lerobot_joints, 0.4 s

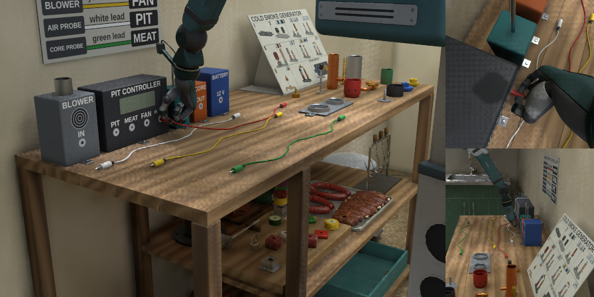R joints -14 75 72 19 103, 674 178 836, 18 65 -74, 15 -76 -63, 0, tips 17 36 106, 20 57 107, 7 45 63. Torso joints 803. Base. Camera -511 832 1192, 78 -55 -30, -58 -81 -2
{"j1.pos": -13.5, "j2.pos": 75.4, "j3.pos": 71.8, "j4.pos": 18.8, "j5.pos": 103.4, "grip.pos": 0, "thumb_x.pos": 17.0, "thumb_y.pos": 36.1, "thumb_z.pos": 105.8, "index_x.pos": 19.6, "index_y.pos": 57.1, "index_z.pos": 107.3, "middle_x.pos": 6.5, "middle_y.pos": 44.5, "middle_z.pos": 63.1, "t1.pos": 803.3, "forward.pos": 0.0, "left.pos": 0.0, "turn_left.pos": 0.0}

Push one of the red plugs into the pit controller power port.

{"j1.pos": -13.5, "j2.pos": 75.7, "j3.pos": 72.5, "j4.pos": 14.4, "j5.pos": 106.2, "grip.pos": 0, "thumb_x.pos": 21.6, "thumb_y.pos": 52.9, "thumb_z.pos": 95.7, "index_x.pos": 21.5, "index_y.pos": 41.3, "index_z.pos": 97.0, "middle_x.pos": 6.5, "middle_y.pos": 44.5, "middle_z.pos": 63.0, "t1.pos": 803.4, "forward.pos": 0.2, "left.pos": 0.0, "turn_left.pos": 0.0}
